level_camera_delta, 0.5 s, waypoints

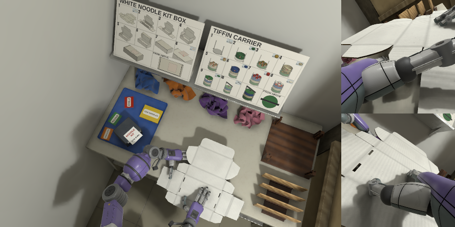R 124 1567 128, 14 93 35, 50 -37 79, 78, tips 79 59 91, 27 144 96, 5 160 93, -18 146 96. L 41 1563 360, 23 97 -8, -96 22 -14, 96, tips 123 -3 33, 27 -143 97, 4 -153 102, -18 -145 98. Base. Camera 2332, 0 92 39, 100 1 0

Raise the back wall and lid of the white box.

R498496496483498511489t488509501i501498502m499498504r501495507 L523491503503506496500t500503499i499500500 B500500500
